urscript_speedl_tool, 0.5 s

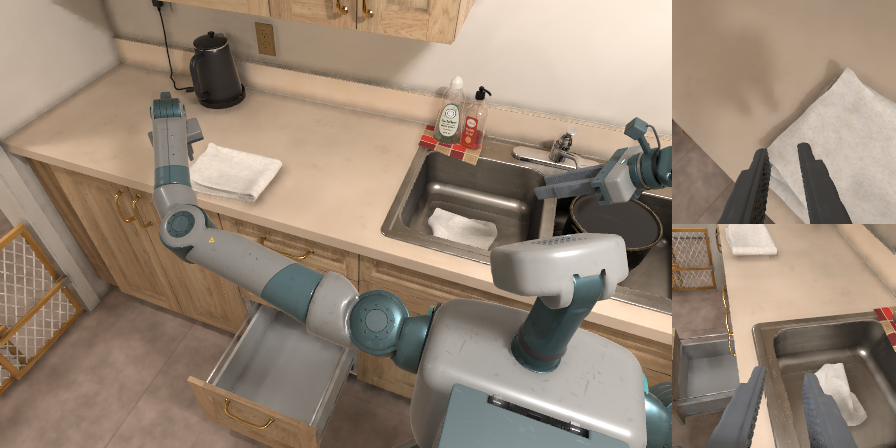R 414 627 716, -57 64 51, 67 0 74, 36. L -458 827 1095, -19 86 47, 89 -6 45, 28. Camera 1834, -1 71 70, 100 2 0

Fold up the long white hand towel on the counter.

speedl(in_tool([0.000, 0.000, 0.000, 0.00, 0.00, 0.00]), a=5) # right
rq_move(184) # right
speedl(in_tool([0.004, -0.016, 0.024, 0.11, 0.05, -0.65]), a=5) # left
rq_move(200) # left
